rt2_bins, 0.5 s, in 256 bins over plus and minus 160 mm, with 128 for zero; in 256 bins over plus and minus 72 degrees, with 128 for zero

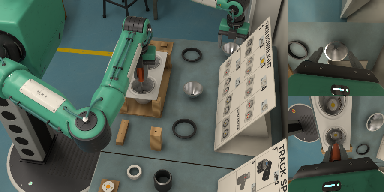R 491 -57 951, 0 0 -100, 100 9 0, 25. L 807 251 852, 0 0 -100, 98 -17 0, 87. Base. Camera 738 -957 1868, -18 65 -74, 98 19 -6

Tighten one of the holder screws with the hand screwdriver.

0 128 128 128 128 128 186 255 128 128 128 128 128 128 54 128 128 128
